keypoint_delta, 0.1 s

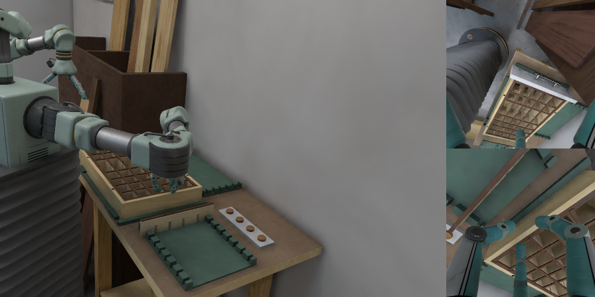R -115 605 1140, -3 100 3, -79 -4 61, 39, tips 0 -17 147, 28 16 147, -28 16 147. L -614 450 1577, 0 100 0, 0 0 100, 142, tips 0 109 127, 95 -55 129, -95 -55 129. Base. Camera 715, 4 37 93, 99 -11 0

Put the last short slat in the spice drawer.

R526503463491500494506498510t500501500i500500500m499500500 L500500500t500500500i501499499m499499499 B500500500
